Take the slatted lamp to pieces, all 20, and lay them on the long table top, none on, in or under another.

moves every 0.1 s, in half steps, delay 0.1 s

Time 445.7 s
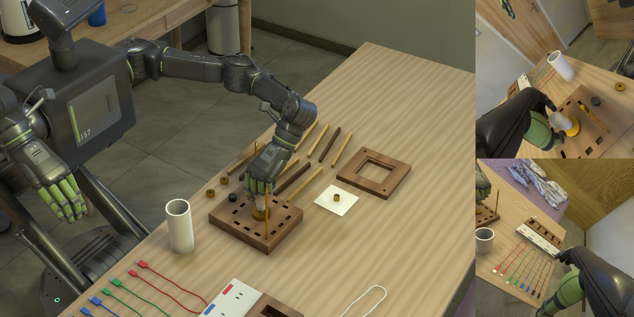C539 R403703468500600500580500440096t515488623i521606624m504606625r487607622l472604602e310679482 L504750521499600499580501561026t515482624i515424626m506457574r490460566l479461560e492714598

hold
Lt500495500i500506500
hold
Lt500495500i500506500
Lt500496500i500506500
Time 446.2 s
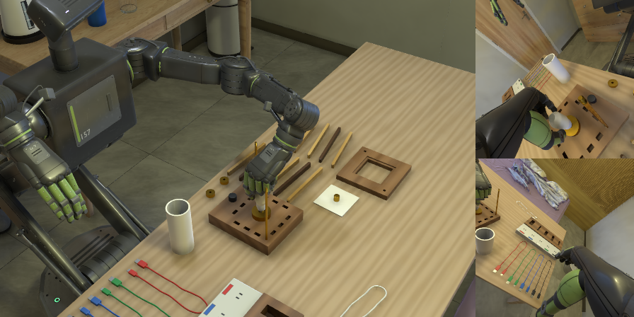C539 R403703468500600500580500440096t515488623i521606624m504606625r487607622l472604602e310679482 L504750521500600500583500556021t515478624i515428626m506457574r490460566l479461560e491713596

Lt500496500i500506500
Lt500496500i500504500
L499498503500496500500t500498500i500504499
L501498502500476500500t501491498i501511497m500500499r500500498l500500498
L501498502500452500500t501485496i502517495m500500497r500500497
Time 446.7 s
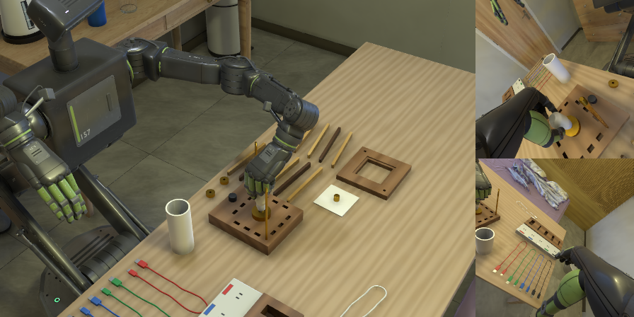C539 R403703468500600500580500440096t515488623i521606624m504606625r487607622l472604602e310679482 L504750521500600500582500557016t515475625i515432626m506457574r490460566l479461560e491713596

L502498504500428500500t501482495i502518495l500500497
L502498504499412498500t501482495i502519494m500500497r500500497e522494590
L500498504499408498500i503519494m500500497r500500497l501500497
L500498504498408501500m500500497r500500497
L501498502498412501500m500500497r500500497l501499498
